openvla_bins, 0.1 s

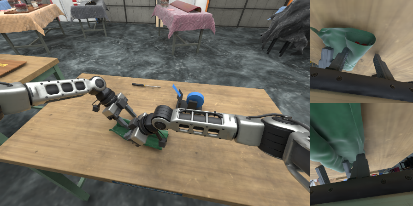R -112 135 532, -65 43 63, -25 66 -71, 0. L -109 79 591, 56 70 45, 25 -66 71, 62. Base. Camera 1327, 0 -73 -68

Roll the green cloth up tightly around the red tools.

128 128 128 128 128 128 0 128 128 128 128 128 128 143 128 128 128
